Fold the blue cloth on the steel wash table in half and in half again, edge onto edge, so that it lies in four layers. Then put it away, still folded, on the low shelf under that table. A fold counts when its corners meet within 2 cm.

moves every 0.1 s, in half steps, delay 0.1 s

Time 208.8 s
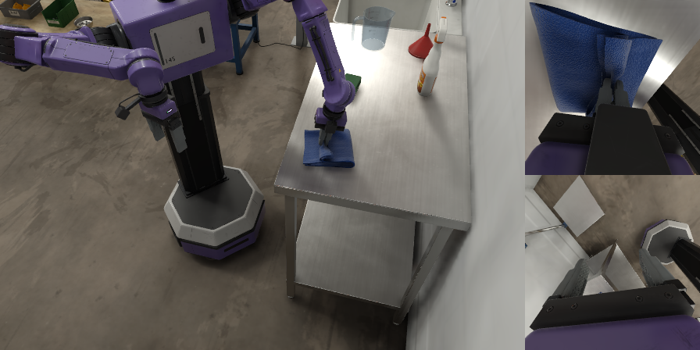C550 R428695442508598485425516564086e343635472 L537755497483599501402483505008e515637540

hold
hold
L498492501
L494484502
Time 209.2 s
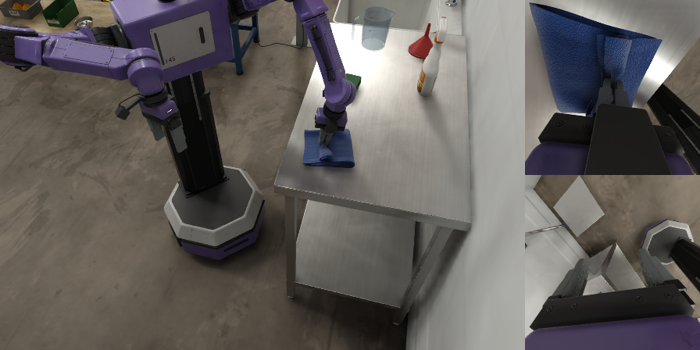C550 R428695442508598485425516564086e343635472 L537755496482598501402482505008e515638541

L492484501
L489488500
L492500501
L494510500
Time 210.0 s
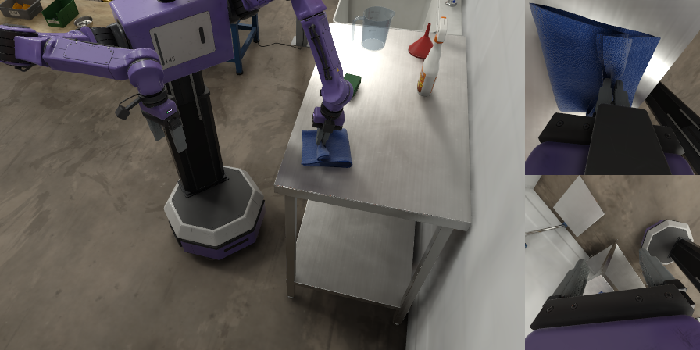C550 R428695442508598485425516564086e343635472 L535755497482598501402482505008e514636541

hold
L494500500
L487498501500500500518
L481498501
L477496501500500500534
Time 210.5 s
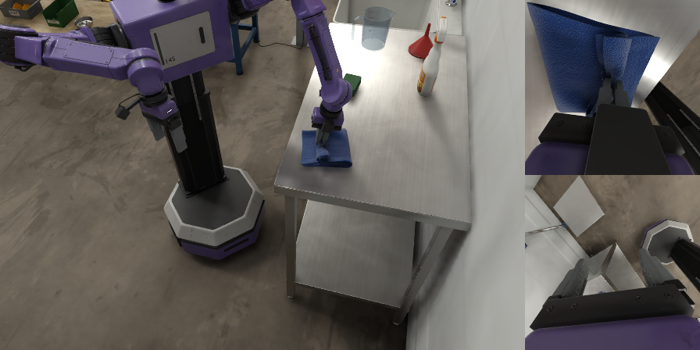C550 R428695442508598485425516564086e343635472 L535755497482598501402482505008e514636541

L475494501
L475492501500500500506
L473486502
L469478503500500500503
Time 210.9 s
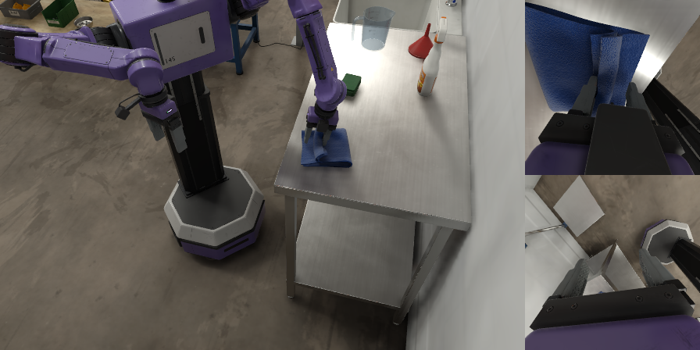C550 R428695442508598485425516564086e343635472 L530754497483598501402483505051e512634541

L470464501
L473452502
L486440503
L506434509501500497518
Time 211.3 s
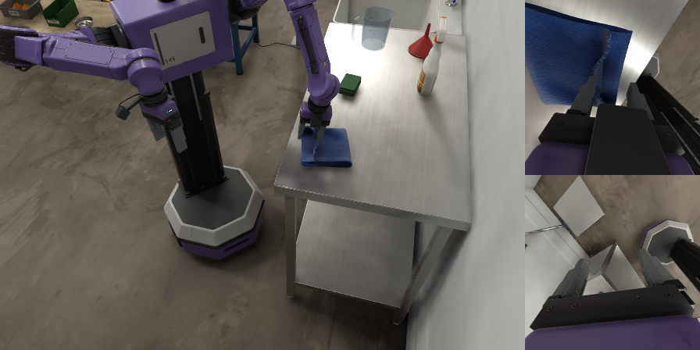C550 R428695442508598485425516564086e343635472 L525748497483599500402483505054e508629543

L543442517500500489500e479466523
L575458527500500483512e483476517
L589474530500500478500e494486513
L586482527499500481505e500494511
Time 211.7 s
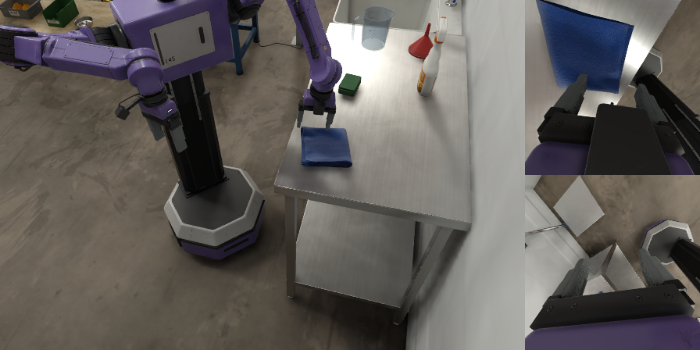C550 R428695442508598485425516564086e343635472 L530738500489599500401489505084e504622547

L567488523500500485500e503496507
L548492518500500489500e501498504
L525494509
L510498503
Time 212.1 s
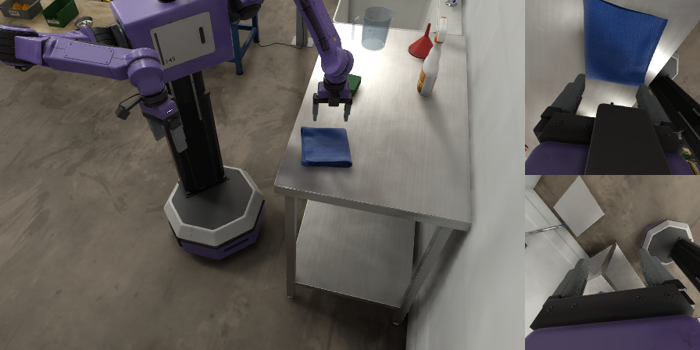C550 R428695442508598485425516564086e343635472 L543735504498600500400498505089e505621549

hold
hold
L509510494500500504492
L516520487500500511476
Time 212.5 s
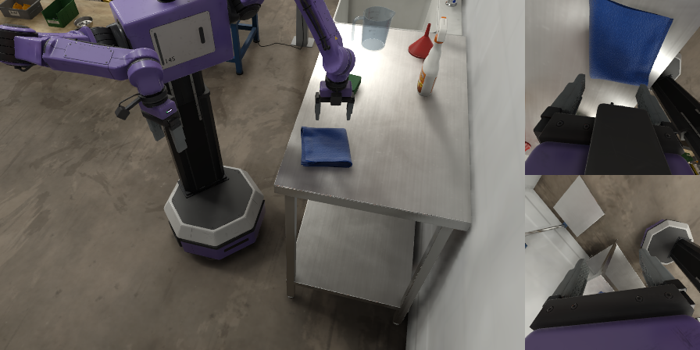C550 R428695442508598485425516564086e343635472 L545735505500600500400500505089e505621549

L527532476502498521500
L536542466500496528482
L544550464500494534500
L546552463500494534489
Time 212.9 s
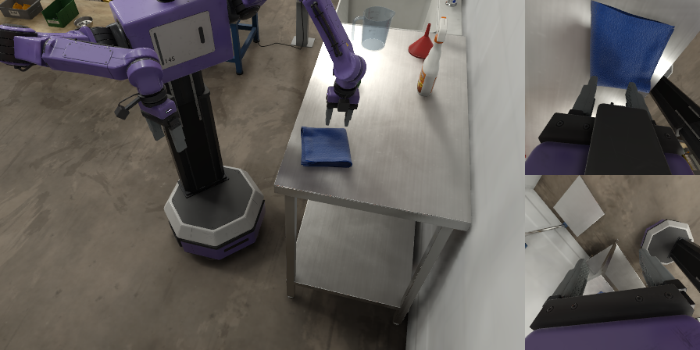C550 R428695442509598485425517564086e342635472 L549740501488599501401488504047e514629547

L538546470499496530500
L528540478499496524500
L516536487500498515500
L510536492
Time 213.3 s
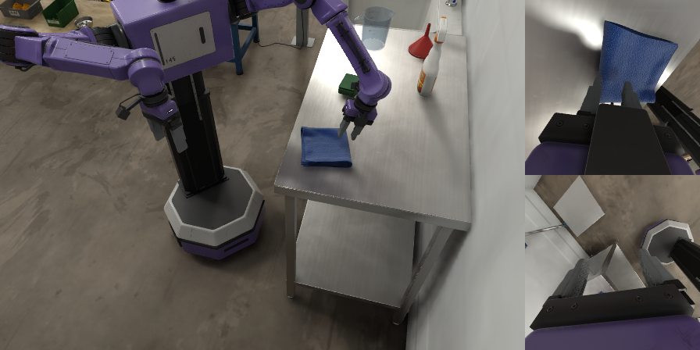C550 R428695442508598485425516564086e342635472 L556749495469595501405469501036e526648545

L504536494
L501536497
L500534500
L500532500
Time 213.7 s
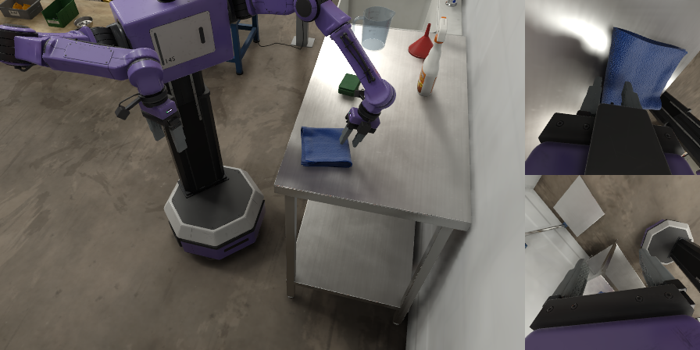C550 R428695442509598485425516564086e343635472 L558755494466594501406466501036e528656543

L496520500
L494510500500500500490
L491500499
L489500500500500500483
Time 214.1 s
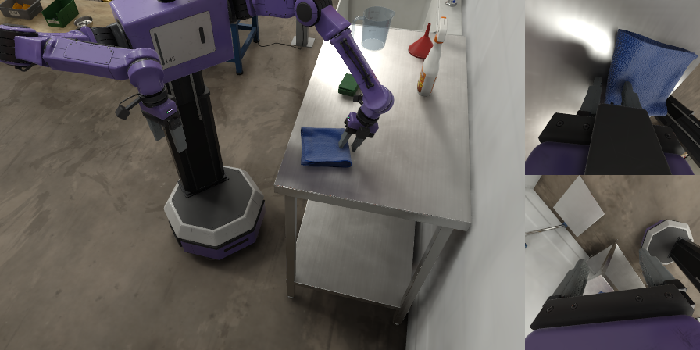C550 R428695442508598485425516564086e343635472 L557760494466594501406466501035e529659543

L489500500
L490502502500500500491
hold
L494502500
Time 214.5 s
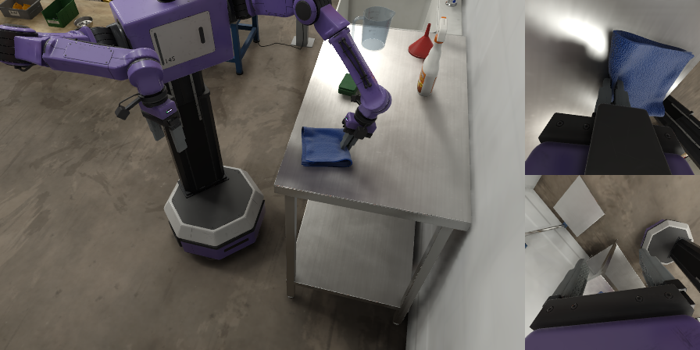C550 R428695442508598485425516564086e343635472 L555759494466594501406466501009e528657543

hold
hold
L500502500
L500502500500500500495
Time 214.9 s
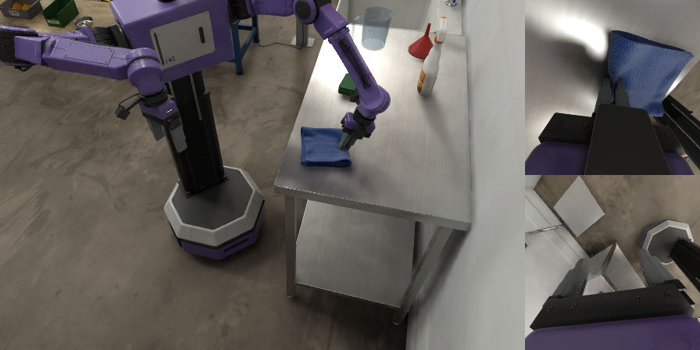C550 R428695442508598485425516564086e343635472 L555759494466594501406466501009e528657543

L500502500500498500495
hold
hold
hold
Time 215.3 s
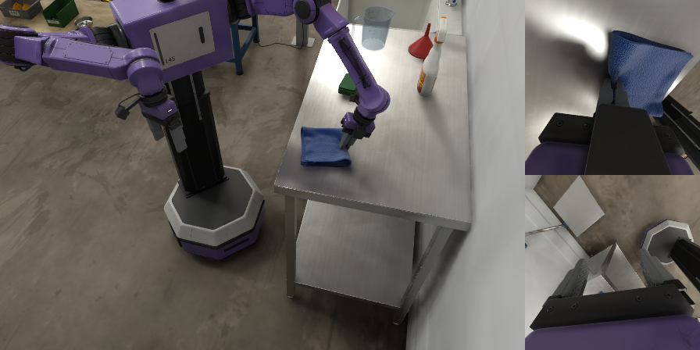C550 R428695442509598485425516564086e343635472 L555759494466594500406466501007e528657543

hold
L498492501
L496474500
L489456500499500498500
L483442500
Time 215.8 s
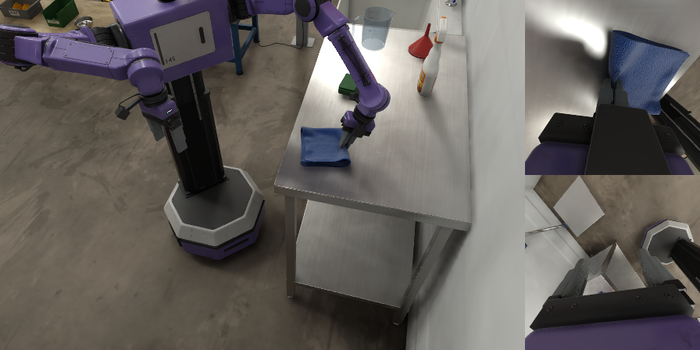C550 R428695442508598485425516564086e343635472 L554757494466594500406466500007e528655543

L470428501500502494500
L460414501500502489500
L451404500500500485500
L445400502502500482500e427398516
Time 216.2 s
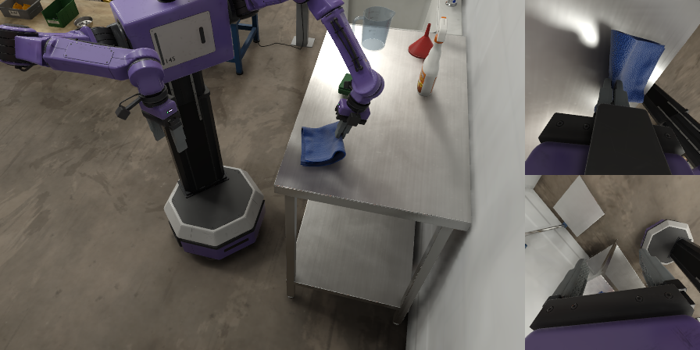C550 R428695442508598485425516564086e343635472 L549743494471596500404471501007e523642545

L445400502502500482500e421406518
L447402501500500483500e420418521
L455416500501500487500
L466434500500500489500
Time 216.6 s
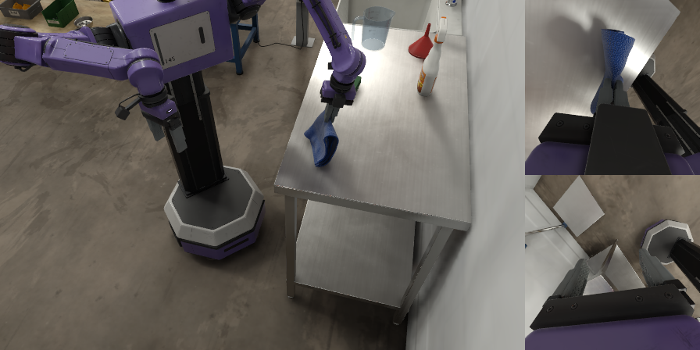C550 R428695442508598485425516564086e343635472 L539725494482598499402482501007e510624549

L478458500502500493500
L489480500
hold
hold
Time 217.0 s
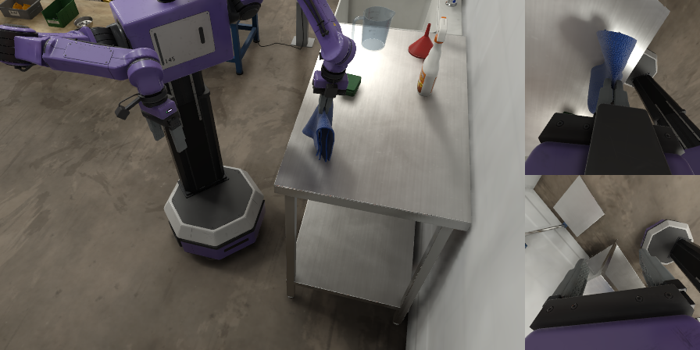C550 R428695442508598485425516564086e343635472 L535718494487599500401487501007e502618552

hold
hold
hold
hold
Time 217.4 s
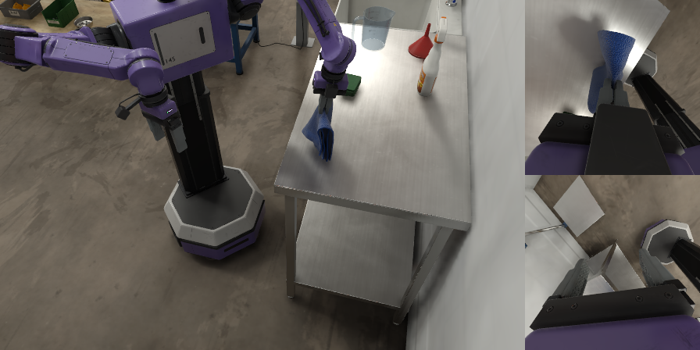C550 R428695442508598485425516564086e343635472 L535718494486599500401486501007e502618552

hold
hold
hold
hold
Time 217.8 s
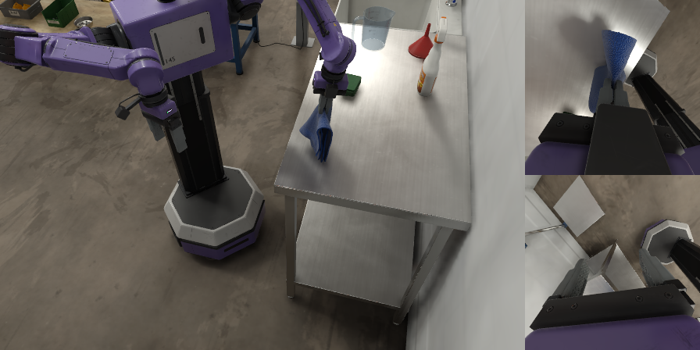C550 R428695442508598485425516564086e343635472 L535718494486599500401486501007e502618552

hold
hold
hold
hold
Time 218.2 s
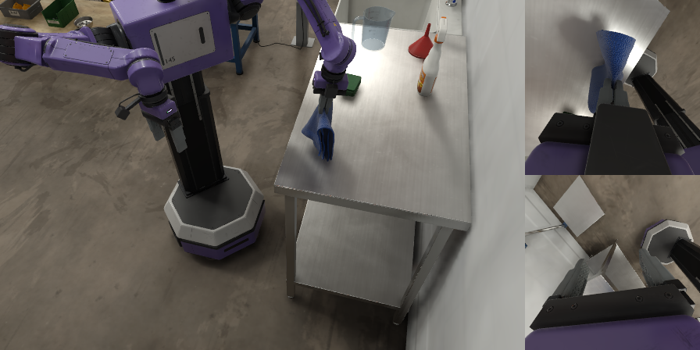C550 R428695442508598485425516564086e343635472 L535718494486599500401486501007e502618552

hold
hold
hold
hold
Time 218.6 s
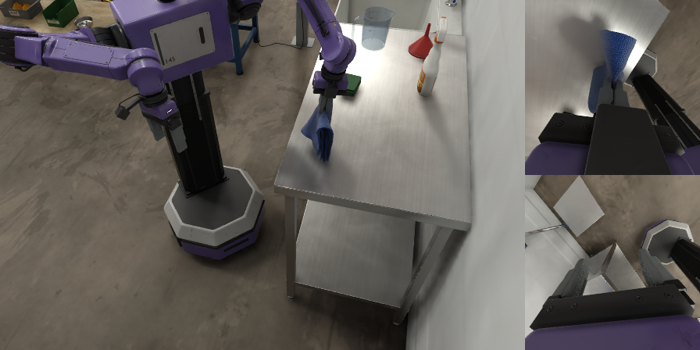C550 R428695442508598485425516564086e343635472 L535718494486599500401486501007e502618552

hold
hold
hold
hold
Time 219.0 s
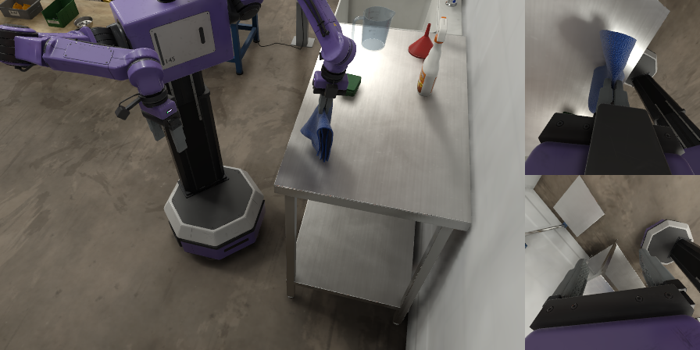C550 R428695442508598485425516564086e343635472 L535718494486599500401486501007e502618552

hold
hold
hold
hold
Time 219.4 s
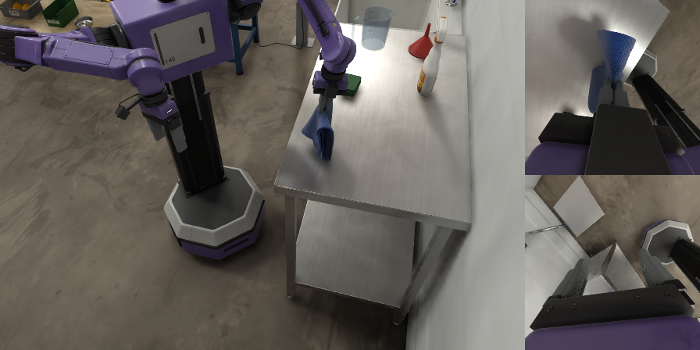C550 R428695442508598485425516564086e343635472 L535718494486599500401486501007e502618552

hold
hold
hold
hold
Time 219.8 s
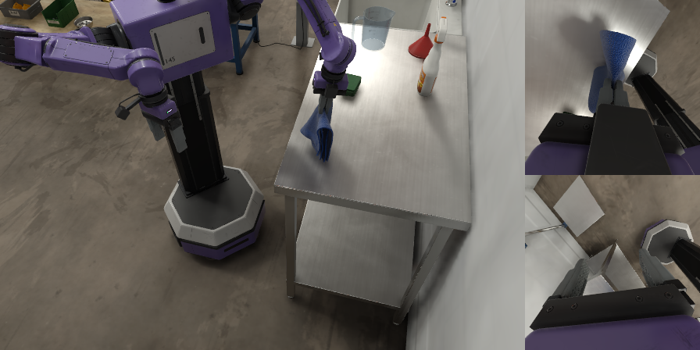C550 R428695442508598485425516564086e343635472 L535718494486599500401486501007e502618552

hold
hold
hold
hold
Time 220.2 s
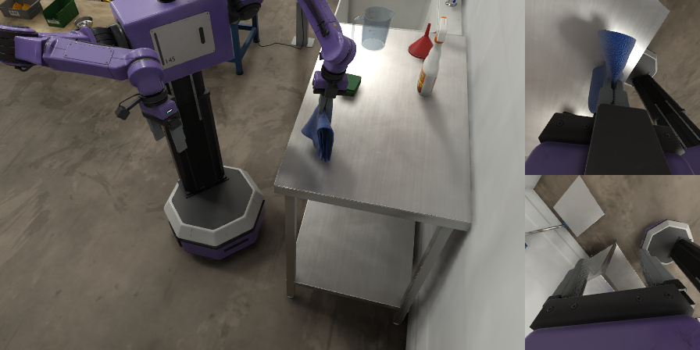C550 R428695442508598485425516564086e343635472 L535718494486599500401486501007e502618552

hold
hold
hold
hold
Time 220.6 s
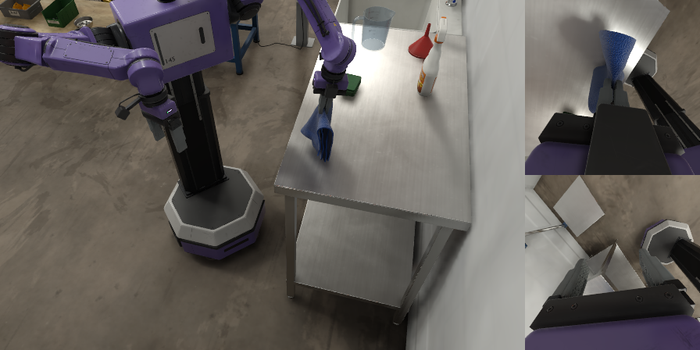C550 R428695442508598485425516564086e343635472 L535718494486599500401486501007e502618552

hold
hold
hold
hold
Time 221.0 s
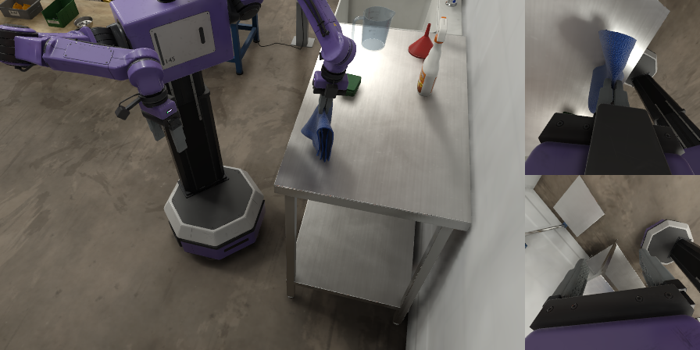C550 R428695442508598485425516564086e343635472 L535718494486599500401486501007e502618552

hold
hold
hold
hold
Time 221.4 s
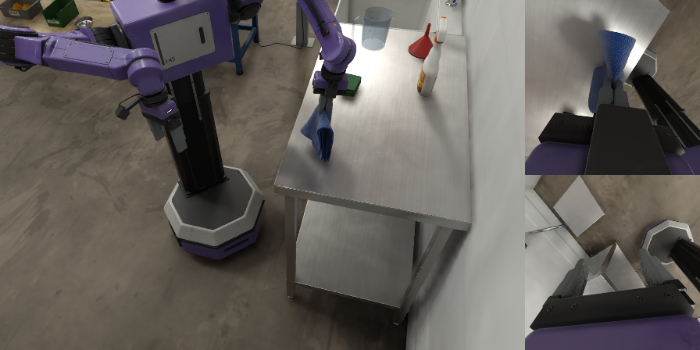C550 R428695442508598485425516564086e343635472 L535718494486599500401486501007e502618552

L482498503499502498500
L459498505499506496500
L426498508500510494500
L403498510499514492500
L387498512499516492500
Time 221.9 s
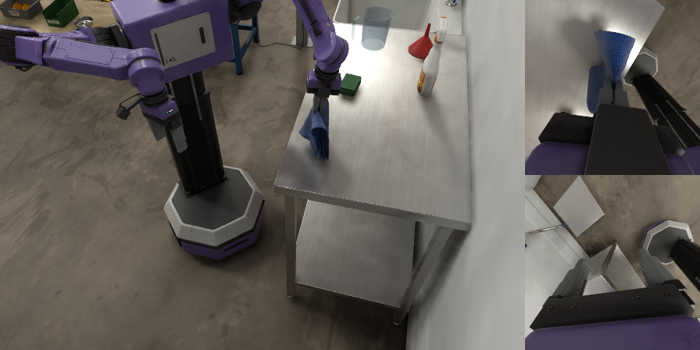C550 R428695442508598485425516564086e343635472 L531718495487599500401487503007e498615553

L378498513499516492500
L376498512499516492500
L376498512501518491500
L377502514501518491500
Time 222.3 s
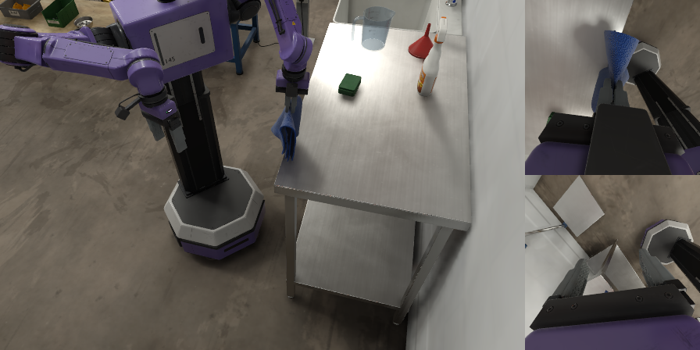C550 R428695442508598485425516564086e343635472 L507718497494600500401494513007e484610556

L377508514499518492500e457488521
L383526514500516494500e487494510
L393546512499514496500e509504490
L423572511e513518463
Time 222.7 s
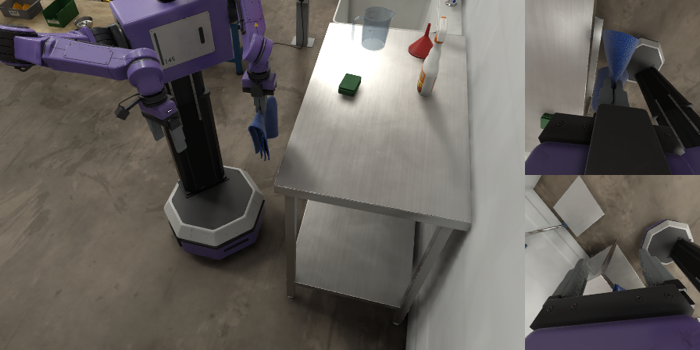C550 R428695442509598485425516564086e343635472 L484720499500600500403500524007e474607560

L449584507e520528447
L470576505e514530447
L482558503
L491530504
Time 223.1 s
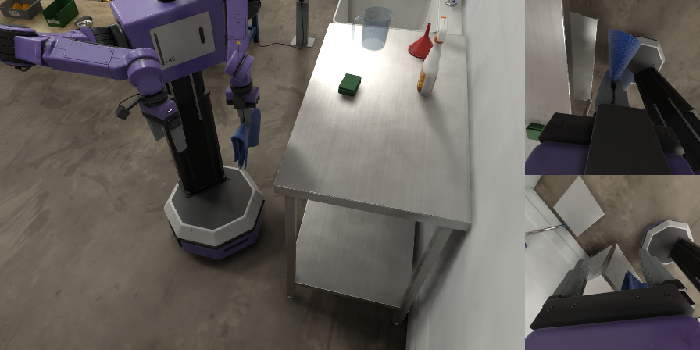C550 R428695442508598485425516564086e343635472 L473733501500600500404500527006e476611551

L497512503
hold
hold
L502500499500502500500
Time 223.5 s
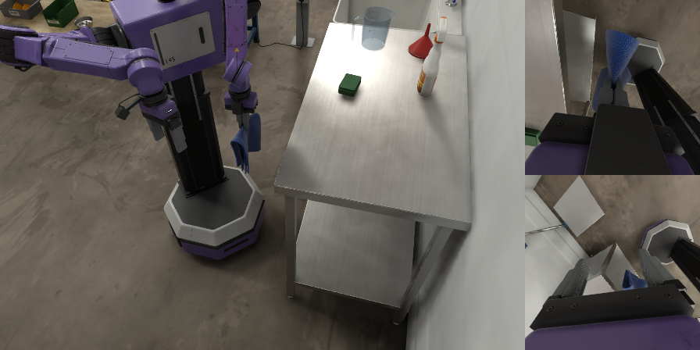C550 R428695442509598485425516564086e343635472 L472737501500600500404500527006e476613549

hold
hold
hold
hold
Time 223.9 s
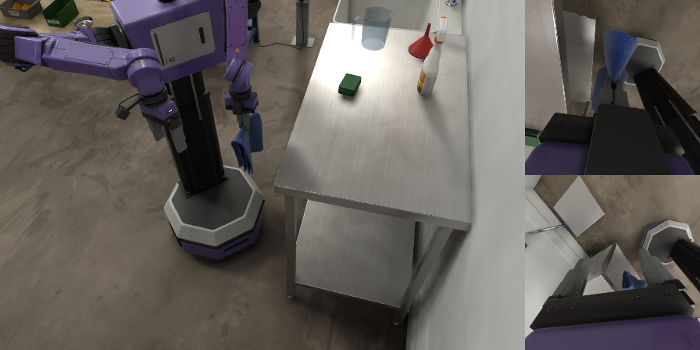C550 R428695442508598485425516564086e343635472 L472738501500600500404500528006e476613549

hold
hold
hold
hold
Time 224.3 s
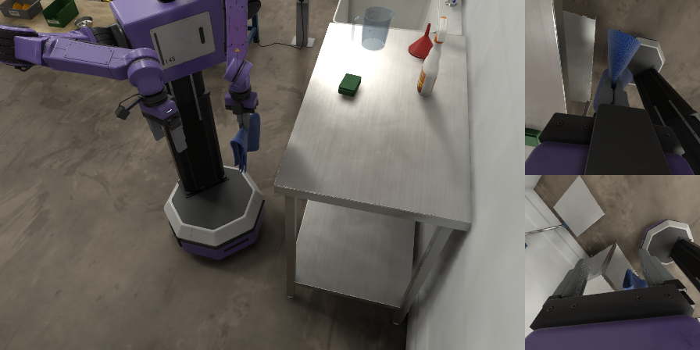C550 R428695442508598485425516564086e343635472 L472737501500600500404500528006e476613549

hold
hold
hold
hold
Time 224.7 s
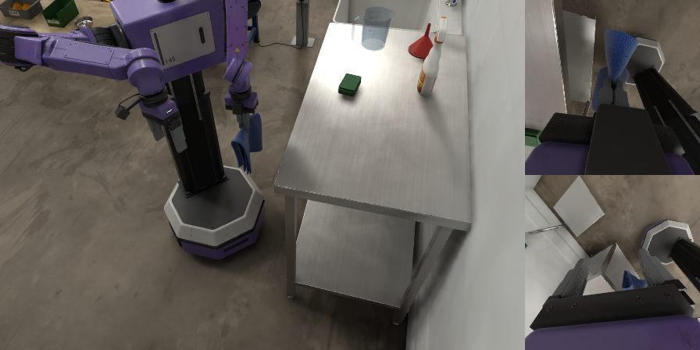C550 R428695442508598485425516564086e343635472 L472737501500600500404500528006e476613549

hold
hold
hold
hold
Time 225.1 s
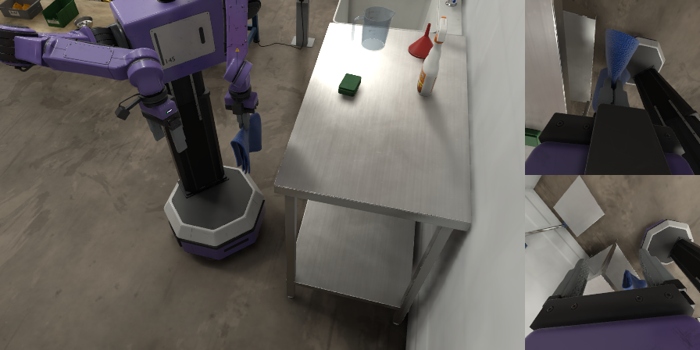C550 R428695442508598485425516564086e343635472 L472737501500600500404500528006e476613549

hold
hold
hold
hold
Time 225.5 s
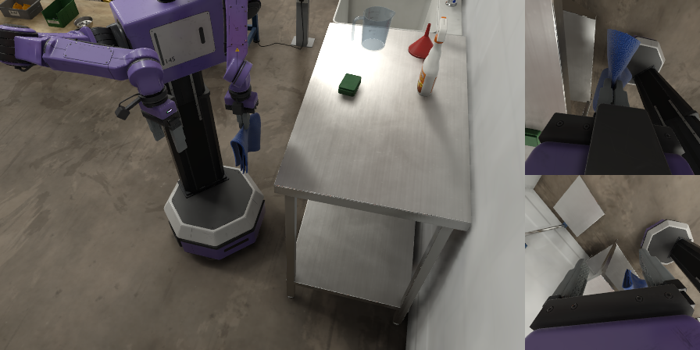C550 R428695442508598485425516564086e343635472 L472737501500600500404500528006e476613549

hold
hold
hold
hold
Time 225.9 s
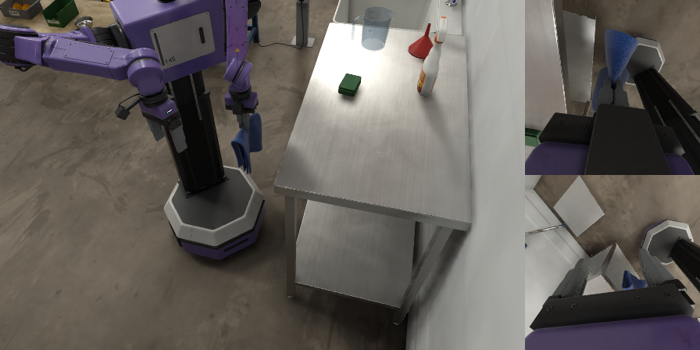C550 R428695442508598485425516564086e343635472 L472737501500600500404500528006e476613549

hold
hold
hold
hold
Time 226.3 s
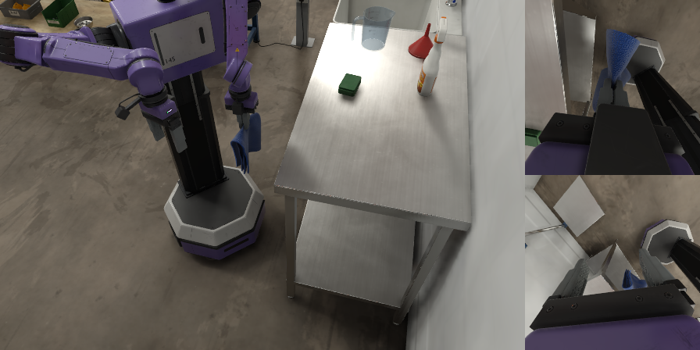C550 R428695442508598485425516564086e343635472 L472737501500600500404500528006e476613549

hold
hold
hold
hold
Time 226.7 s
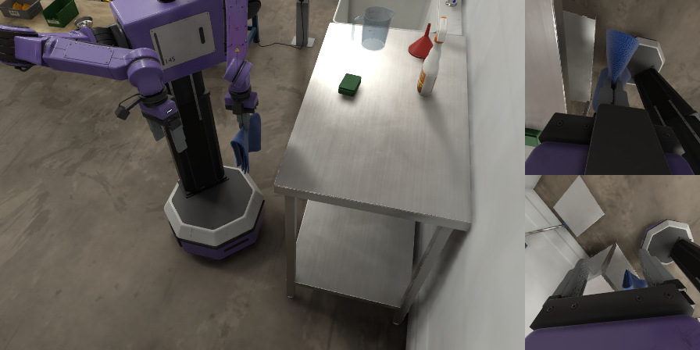C550 R428695442508598485425516564086e343635472 L472737501500600500404500528006e476613549

hold
hold
hold
hold
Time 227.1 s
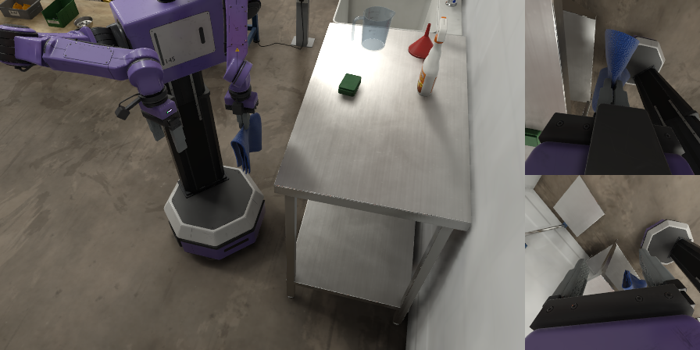C550 R428695442508598485425516564086e343635472 L472737501500600500404500528006e476613549

hold
hold
hold
hold
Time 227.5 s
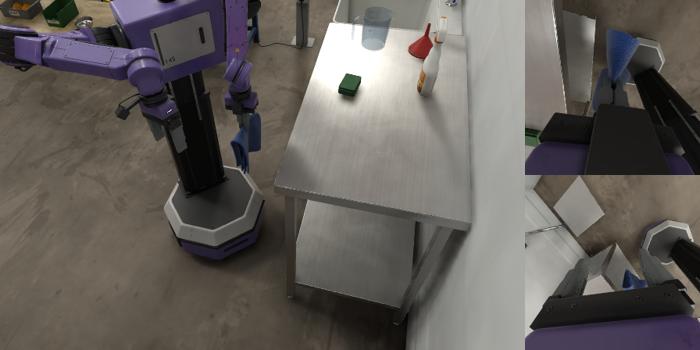C550 R428695442508598485425516564086e343635472 L472737501500600500404500528006e476613549

hold
hold
R500502500 L498500501
R500506500e497508499 L498506501e500506500
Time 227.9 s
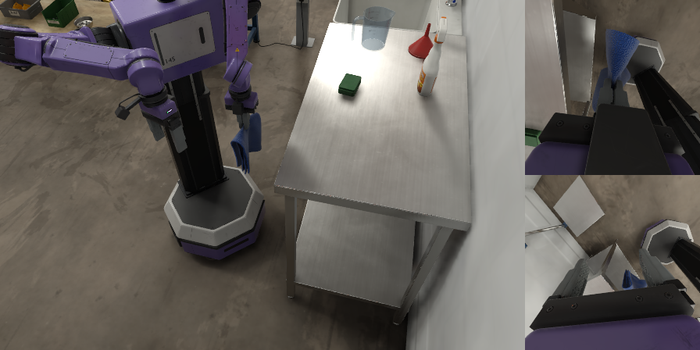C550 R428695442508598485425516564086e343635472 L472737501500600500404500528006e476613549

R500514500e497516499 L500514500e500514500
R500522500e498524501 L500522500e500522500
R500528500e498530501 L502528499e499530503
R500536500e498536501 L500536500e499536503
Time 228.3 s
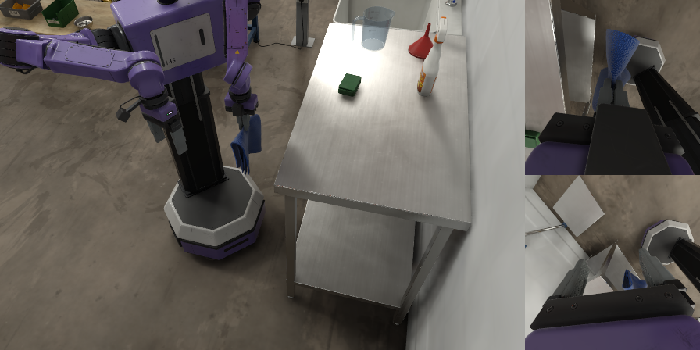C550 R428697442509598485425516564086e342637472 L472739501500600500404500528006e476615548

R500542500e498544501 L500542500e500544500
R500550500e500548500 L500548500e499548498
R500556500e499550498 L500556500e500552494
R500558500e499550498 L500558500e499552492
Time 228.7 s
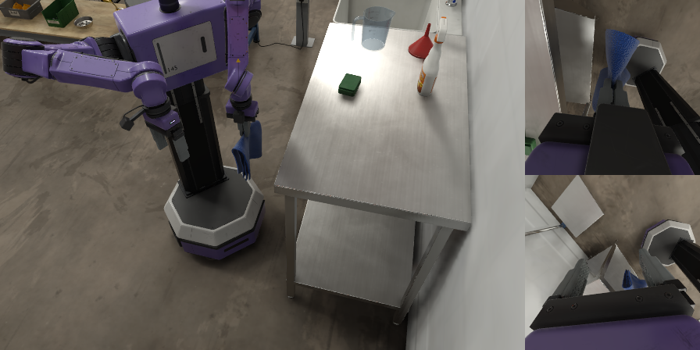C550 R428704442509598485425516564086e342645472 L472746501500600500404500528006e476623548

R500554500e499548498 L500554500e500550494
R501550502e498548501 L500548500e499548498
R501546502e498548501 L500546500e501548502
R501546502e498548501 L500546500e499548503
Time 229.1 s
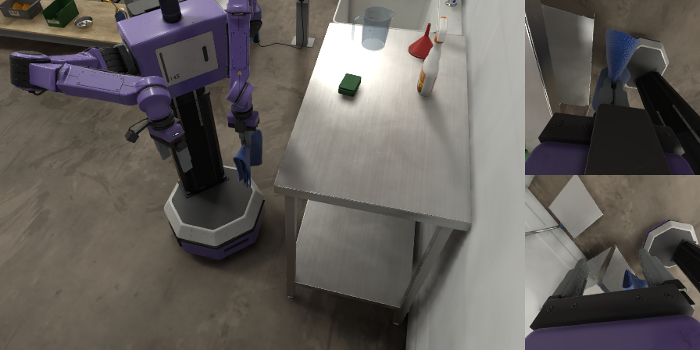C550 R428715442509598485425516564086e342654472 L472758501500600500404500528006e476632547

R500546500e498548501 L500546500e499548503
R500550500e498548501 L500548500e500548500
R500548500e498548501 L500546500e501548502
R500548500e498548501 L500548500e500548500
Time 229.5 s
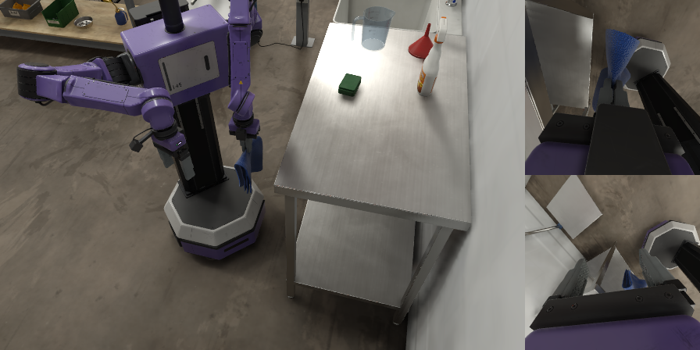C550 R428724442509598485425517564086e342663472 L472767501500600500404500528006e476641547

R500546500e498548501 L500546500e498548501
R500546500e498548501 L501546502e498548501
R500550500e498548501 L500548500e500548500
R500548500e498548501 L500550500e500548500
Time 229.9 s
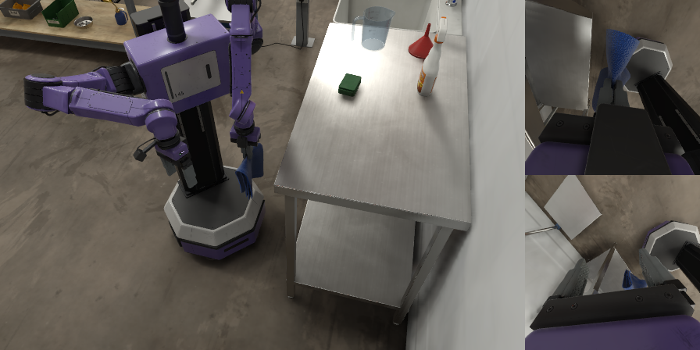C550 R428733442509598485425516564086e342672472 L472775501500600500404500528006e476650547

R501548502e498548501 L500548500e500548500
R501546502e498548501 L500546500e501548502
R501550502e498550501 L501548502e500548500
R500550500e498550501 L500550500e500550500
